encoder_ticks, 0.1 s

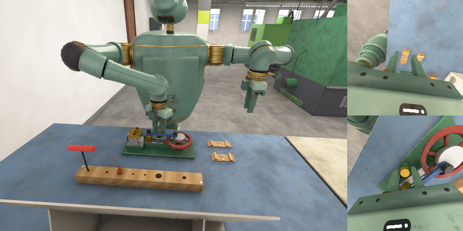R joints 105 23 -114 121 -117 81 -62, 354 -68 62, 0 0 -100, 70 72 0, 32. L joints 103 69 -88 125 136 -117 -4, 383 301 183, 0 0 -100, 99 -17 0, 34. Torso joints 345. Base. Camera 982 -75 473, -88 10 -46, 10 99 2
3247,2304,751,3423,720,2966,1347,32,3224,2833,1044,3468,3595,715,1998,34,345,0,0,2048

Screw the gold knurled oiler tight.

3281,2289,717,3423,755,2921,1047,32,3224,2833,1044,3468,3595,715,1997,34,345,0,0,2048
